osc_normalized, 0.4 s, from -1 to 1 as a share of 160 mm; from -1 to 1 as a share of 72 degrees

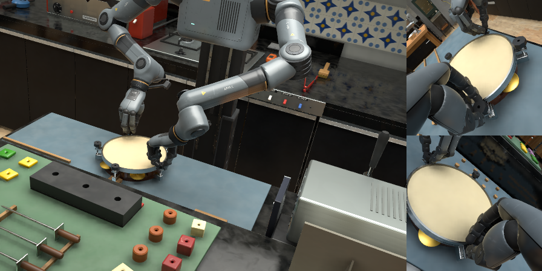R 369 -172 83, -1 1 -100, 100 -7 -1, 3, tips 15 38 122, 24 53 123, 6 63 126, -14 43 56. L 521 -1 78, 0 0 -100, 22 97 0, 9, tips 16 -32 123, 25 -64 127, 6 -51 121, -14 -43 57. Base. Camera 1590 372 815, -85 -20 -48, -30 94 14

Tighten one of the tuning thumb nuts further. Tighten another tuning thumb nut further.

[0.000, 0.000, 0.000, 0.000, 0.000, 0.000, 1.00, 0.000, -0.017, 0.004, 0.001, 0.006, -0.001, 0.000, 0.006, 0.000, 0.000, 0.000, 0.000, 0.010, -0.008, 0.009, -0.004, -0.001, 0.000, 1.00, 0.000, 0.016, 0.005, 0.000, -0.010, 0.002, 0.000, -0.007, 0.003, -0.001, 0.002, 0.021, 0.000, 0.000, 0.000]
